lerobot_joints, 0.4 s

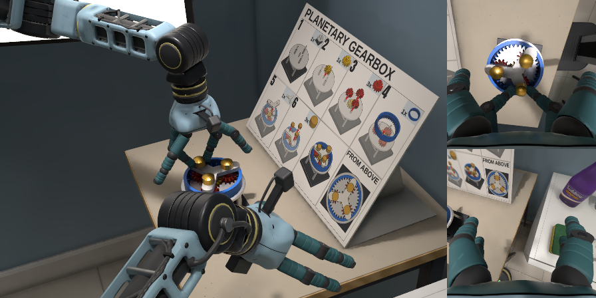R joints -16 49 -6 130 26 -54 115, 473 -263 162, 72 15 -68, 21 -98 0, 112, tips 19 -74 127, 19 75 127, -19 74 127, -19 -74 127. L joints 59 24 -77 88 65 -82 61, 471 42 107, 0 -13 -99, -100 0 0, 112, tips 19 92 115, 19 -83 121, -19 -16 131, -19 15 130. Torso joints 768. Base. Camera 142 -743 763, 35 73 -59, 88 -47 -7
{"right_j1.pos": -16.3, "right_j2.pos": 49.0, "right_j3.pos": -5.7, "right_j4.pos": 129.6, "right_j5.pos": 25.7, "right_j6.pos": -53.8, "right_j7.pos": 115.5, "right_grip.pos": 100, "right_thumb_x.pos": 18.6, "right_thumb_y.pos": -74.0, "right_thumb_z.pos": 127.2, "right_index_x.pos": 18.6, "right_index_y.pos": 74.6, "right_index_z.pos": 127.3, "right_middle_x.pos": -18.6, "right_middle_y.pos": 74.0, "right_middle_z.pos": 127.3, "right_ring_x.pos": -18.6, "right_ring_y.pos": -74.4, "right_ring_z.pos": 127.2, "left_j1.pos": 59.2, "left_j2.pos": 24.3, "left_j3.pos": -76.9, "left_j4.pos": 87.9, "left_j5.pos": 65.5, "left_j6.pos": -81.8, "left_j7.pos": 60.7, "left_grip.pos": 100, "left_thumb_x.pos": 18.6, "left_thumb_y.pos": 92.3, "left_thumb_z.pos": 115.1, "left_index_x.pos": 18.6, "left_index_y.pos": -83.4, "left_index_z.pos": 121.2, "left_middle_x.pos": -18.6, "left_middle_y.pos": -16.0, "left_middle_z.pos": 130.7, "left_ring_x.pos": -18.6, "left_ring_y.pos": 15.3, "left_ring_z.pos": 130.2, "t1.pos": 768.2, "forward.pos": 0.0, "left.pos": 0.0, "turn_left.pos": 0.0}

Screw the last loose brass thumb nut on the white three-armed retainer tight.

{"right_j1.pos": -16.1, "right_j2.pos": 49.0, "right_j3.pos": -5.8, "right_j4.pos": 129.5, "right_j5.pos": 25.8, "right_j6.pos": -53.9, "right_j7.pos": 115.4, "right_grip.pos": 100, "right_thumb_x.pos": 18.6, "right_thumb_y.pos": -74.2, "right_thumb_z.pos": 127.1, "right_index_x.pos": 18.6, "right_index_y.pos": 73.9, "right_index_z.pos": 127.7, "right_middle_x.pos": -18.6, "right_middle_y.pos": 73.7, "right_middle_z.pos": 127.7, "right_ring_x.pos": -18.6, "right_ring_y.pos": -74.4, "right_ring_z.pos": 127.3, "left_j1.pos": 63.5, "left_j2.pos": 22.7, "left_j3.pos": -81.7, "left_j4.pos": 83.8, "left_j5.pos": 73.8, "left_j6.pos": -85.2, "left_j7.pos": -3.1, "left_grip.pos": 100, "left_thumb_x.pos": 18.6, "left_thumb_y.pos": 92.4, "left_thumb_z.pos": 115.1, "left_index_x.pos": 18.6, "left_index_y.pos": -82.6, "left_index_z.pos": 121.1, "left_middle_x.pos": -18.6, "left_middle_y.pos": 0.2, "left_middle_z.pos": 124.1, "left_ring_x.pos": -18.6, "left_ring_y.pos": 0.2, "left_ring_z.pos": 123.9, "t1.pos": 768.0, "forward.pos": -0.1, "left.pos": 0.0, "turn_left.pos": 0.0}
